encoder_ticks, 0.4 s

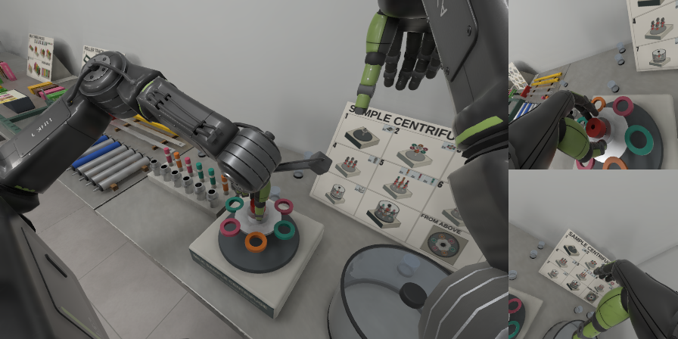R joints 131 34 -84 70 -89 99 -144, 520 -212 422, 0 0 -100, 100 0 0, 96, tips 15 -12 123, 21 106 124, 4 106 125, -13 107 122, -28 104 102. L joints 120 -7 -100 86 94 -106 132, 426 -66 171, 0 0 -100, -70 -71 0, 42, tips 15 -18 124, 24 -75 126, 6 -76 125, -10 -41 67, -21 -39 60. Torso joints 329. Base. Camera 164 -307 550, 57 54 -62, 67 -74 -3
3543,2434,1088,2843,1031,3172,410,96,15,-12,123,21,106,124,4,106,125,-13,107,122,-28,104,102,3415,1969,915,3028,3118,846,3549,42,15,-18,124,24,-75,126,6,-76,125,-10,-41,67,-21,-39,60,329,0,0,2048

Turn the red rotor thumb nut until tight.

3542,2434,1088,2843,1031,3172,410,96,15,-12,123,21,106,124,4,106,125,-13,107,122,-28,104,102,3415,1969,916,3028,3118,846,3548,28,15,-25,124,24,-65,126,6,-68,125,-10,-40,66,-21,-39,60,329,0,0,2048
